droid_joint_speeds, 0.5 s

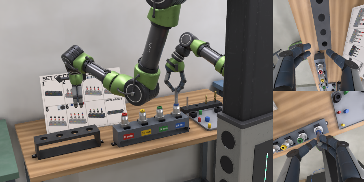R joints -10 -1 111 30 -86 130, 473 -98 1045, -1 -3 -100, -43 -90 3, 6, tips 0 -12 145, 12 10 146, -12 11 147. L joints 23 12 98 28 -81 137, 559 368 1057, -1 0 -100, 92 -39 0, 41, tips 0 29 145, 12 -28 147, -12 -29 147. Torso joints 821. Base. Camera -957 954 1690, 81 -47 -35, -51 -86 -3

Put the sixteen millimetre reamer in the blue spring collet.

[0.00, -0.01, -0.06, 0.00, 0.06, -0.04, 1.00, 0.000, 0.000, 0.000, 0.000, 0.000, 0.000, 0.000, 0.000, 0.000, 0.00, 0.00, 0.00, 0.00, 0.00, 0.00, 0.67, 0.000, 0.000, 0.000, 0.000, 0.000, 0.000, 0.000, 0.000, 0.000, 0.000, 0.000, 0.000, 0.000]
